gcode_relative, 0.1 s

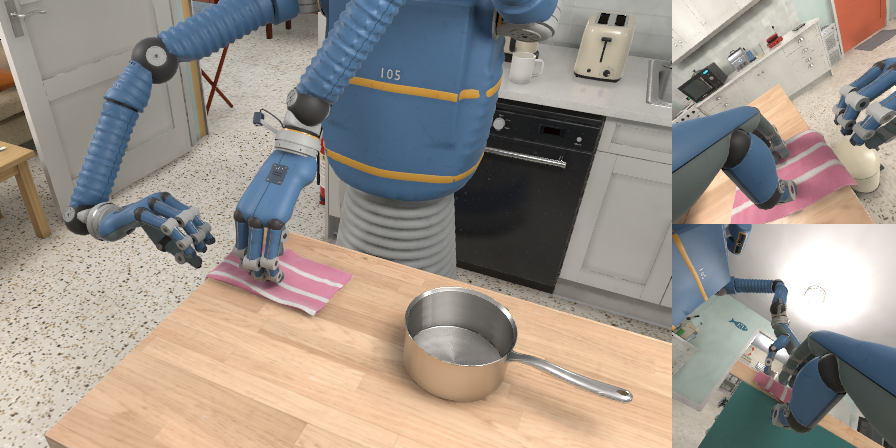R 661 -241 -15, 0 88 -47, 0 47 88, 50, tips 27 37 198, 37 113 199, 7 113 200, -22 114 194. L 669 -54 33, 0 0 -100, -100 0 0, 50, tips 26 -37 198, 37 -113 200, 7 -113 200, -22 -114 194. Camera 1427 462 737, -74 -36 -57, -43 90 1

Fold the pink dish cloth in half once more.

T1 G91 G1 X0.0 Y0.0 Z0.0 A0.0 B0.0 C0.0 S50.1
T2 G91 G1 X0.6 Y-0.1 Z-1.5 A0.0 B0.0 C0.0 S49.3
